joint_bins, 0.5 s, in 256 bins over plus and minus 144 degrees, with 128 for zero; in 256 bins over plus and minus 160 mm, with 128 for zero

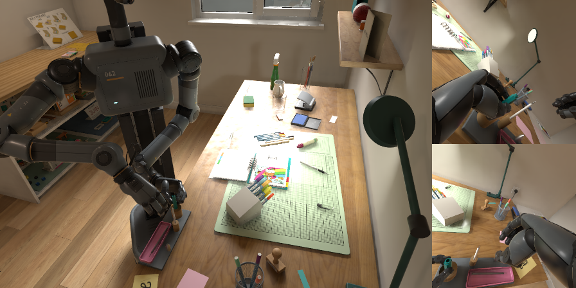R joints 48 57 -71 123 33 -47 65, 510 -6 181, -4 23 -97, 88 47 8, 24, tips 17 27 124, 25 67 125, 6 67 125, -13 40 66. L joints -19 3 -53 97 77 79 7, 410 53 85, 100 -9 -1, -9 -100 -1, 7, tips 17 -34 123, 25 -58 124, 6 -58 124, -14 -43 56. Torso joints 689. Base. Camera 1155 16 863, -78 22 -59, 30 95 -5

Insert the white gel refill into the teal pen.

132 112 123 125 119 98 145 65 128 128 128 128 128 128 128 128 128 128 128 128 128 128 128 128 128 128 128 0 128 128 128 128 128 128 128 128 128 128 128 128 128 128 128 128
